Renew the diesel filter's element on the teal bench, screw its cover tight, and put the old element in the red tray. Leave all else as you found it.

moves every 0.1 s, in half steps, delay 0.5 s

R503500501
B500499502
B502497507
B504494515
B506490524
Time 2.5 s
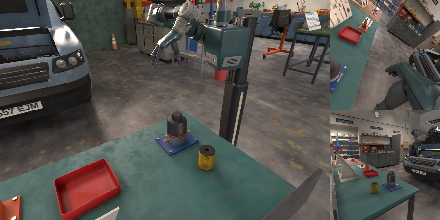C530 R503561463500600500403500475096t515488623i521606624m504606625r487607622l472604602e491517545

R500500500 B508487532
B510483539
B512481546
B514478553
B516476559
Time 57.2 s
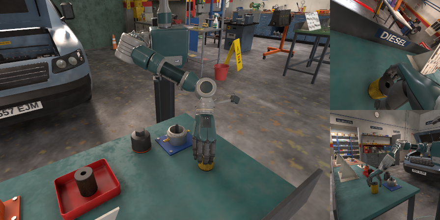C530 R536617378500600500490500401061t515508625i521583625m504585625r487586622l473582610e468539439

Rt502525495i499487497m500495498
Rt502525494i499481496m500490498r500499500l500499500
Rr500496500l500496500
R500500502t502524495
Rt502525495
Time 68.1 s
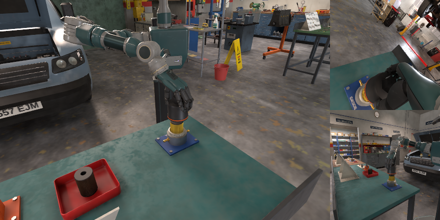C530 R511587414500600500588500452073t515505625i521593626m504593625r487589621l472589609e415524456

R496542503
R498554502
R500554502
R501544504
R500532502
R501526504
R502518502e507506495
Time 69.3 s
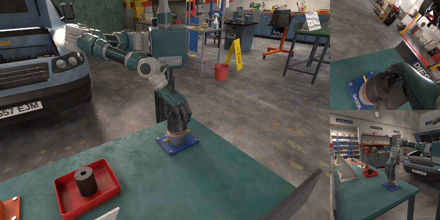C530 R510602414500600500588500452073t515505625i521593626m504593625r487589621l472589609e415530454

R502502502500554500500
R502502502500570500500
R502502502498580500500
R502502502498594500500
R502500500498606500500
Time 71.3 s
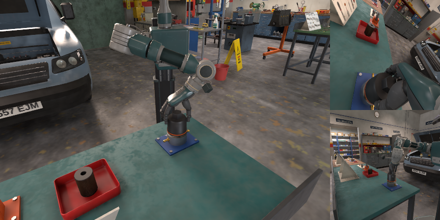C530 R511604414500600500400500502073t515505625i521592626m504592625r487589621l472589609e465531440

Rt501531497i498482500m501491500
R503496506500494500500t500513500i499492501m500496500l500501500
R503496506500490500500t499500500i500501500m500501500
R501496504500480500500t499499500i500501500m500501500r500501500
R501496504500444500500t498499500i500502500m500502500r500503500l500502499
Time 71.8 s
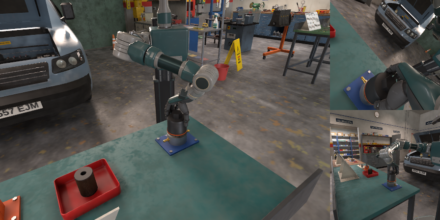C530 R511604413500600500424500565073t515504625i522592626m504592625r487589621l472589609e466537439

R501496504500406500500t498499500i500502500m500503500r500504500l500503499
R503498504500384500500t499496500i500504500m500505500r500506500l500505498e493462507
R500498500498382500500t499489499i500507500m500509500r500510500l500511495
R500498500498382500500t500487498m500511500r500513500l500511494
R500498500500382502500t500491498i500507499m500508500
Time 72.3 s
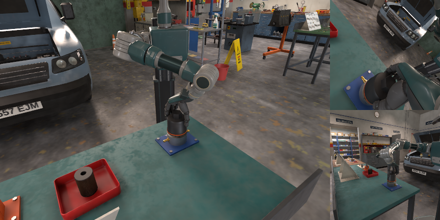C530 R511604414500600500420500561077t517502625i522594626m504593625r487589621l472589609e466536439

R500496502500382502500r500506500
R500496502500382500500
R501496504500384500500l499504498e412476519
R501498504500384500500
R503496504500382500500
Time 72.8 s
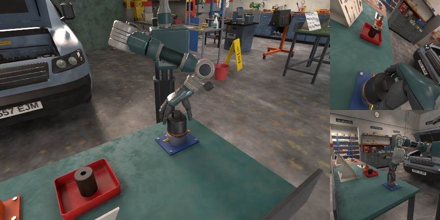C530 R511604414500600500404500474096t515491624i522602625m504602625r487601622l473598606e462528441

R500498502500382500500e394504533
R500496502500384498500
R501498504502390498500t500504502i499498501m500498500r500498500l500498501e428496534
R502498502502408498500m500496500r500495500l500497502e460474530
R502496500500426498500m500496500
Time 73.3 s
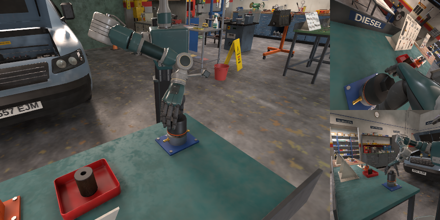C530 R511603414499600500472500404096t516488623i522604625m504606625r487607622l472603603e442521445

R502496498500438500500
R502496498500446500500t500502500i500498500m500498500r500499500
R502498498500464498500t499507500i500493500m500493500r500494500l500496502e479534497
R500502502500484498500t499511500i500489500m500488500r500488500l501492504
R501504504i500490500m500488500r500488500l501491504e487530496
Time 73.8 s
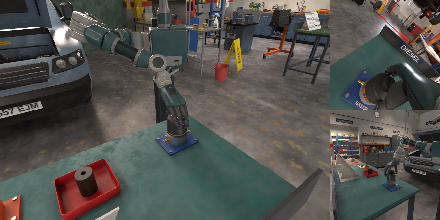C530 R511603415499600500563501422096t515490624i521602625m504605625r487605622l472602603e423519453

R503502504500502500500i500490500m500488500r500489500l500491503e490522497
R503504506500522500500t500504502i500495501m500499500r500498500l500497501e492522497
R501502506500544502500t501518502i500488501m500496500e493524495
R499502506500560502500t502535500i500482500m500493499e495536491
R500502502500568500500t504534500m500491499
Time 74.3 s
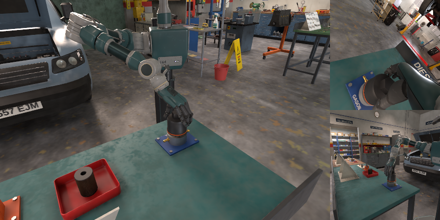C530 R511603414500600500588500452084t515497624i521595626m504596625r487596622l472598606e420522454

R502502502500582500500t504532498i499479499m500488499r500499500l500499500
R504502501500598500500t503530498i499477499
R504502501500610502500
R502502502498618502500
R500502502498622502500
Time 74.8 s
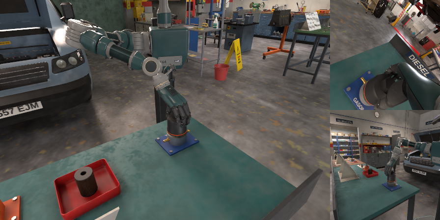C530 R511603414499600500574500432075t513503626i521592626m504593625r487589622l472591608e418528453

R500500502498622500500
R500502502500622500500e602510477
R500502502500622502500e601500486
R500502502500622502500e590502491
R500502502500620502500e580500497
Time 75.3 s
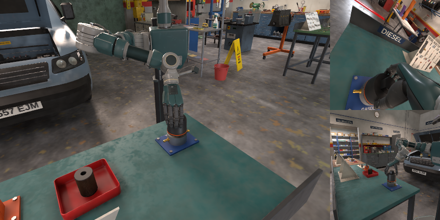C530 R511603414500600500499500400074t515504626i521592625m504592625r487588622l472590608e432529445

R501502504502620500500e566504499
R501502504500620500500e555504500
R501502504500620500500
R501502504500618500500
R501502504500584500500
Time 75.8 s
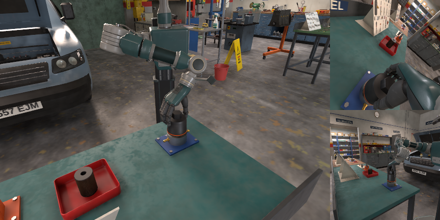C530 R511604414500600499413500451074t515503626i522592625m504592625r487588622l472590608e456530440

R501502504500538500500
Rt501531499i498480500m501491500
hold
hold
R501500504t500519501i499488501m501494500
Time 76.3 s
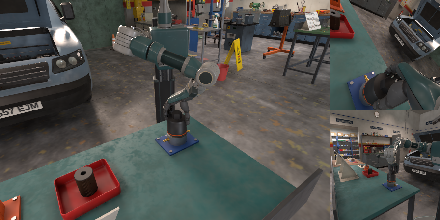C530 R511604414499600500414500551074t516503626i522592625m504591625r487588622l472590608e467533440

R503498504500496498500t500503500i500498500m500499500
R503498504500492498500t500499500i500501500m500501500r500501500l500501500
R503500504500480500500t500499500i500502500m500502500r500502500
R502498502500444500500t499499500i500502500m500502500r500503500l500502500e509482505
R502498502500408500500t499499500i500502500m500503500r500504500l500503499
R500496502498386500500t499494499i500509500m500510500r500510500l500508497
R500498502498382500500t499491498i500510499m500513500r500513500l500512494
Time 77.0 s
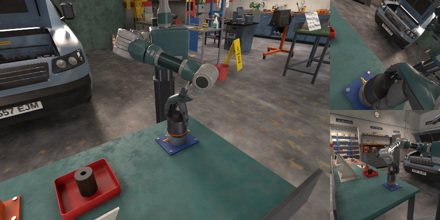C530 R511604414499600500423500564075t516502626i521591626m504591626r487588622l472590608e466535440

R500498502500382500500t500491498i500509499
R500500502500382500500r500507500e453462511
R500498502500382500500t500497499r500504500
R502498502500382502500
R502498502500384502500t500499500
